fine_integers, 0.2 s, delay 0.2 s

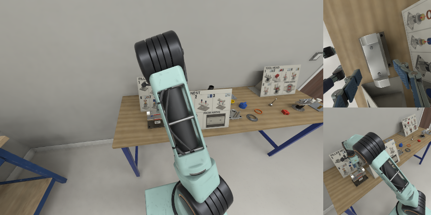R 563 32 182, 0 0 -100, 100 -8 0, 79. Base. Head -12 43. Camera 1 118 696, 72 -15 -68, -20 -98 0
56328,3223,18216,23025,21344,22,7940,0,0,0,-2021,7506

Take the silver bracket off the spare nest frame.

56278,3481,16623,23047,21313,10,6543,-9,2,0,-2029,7504
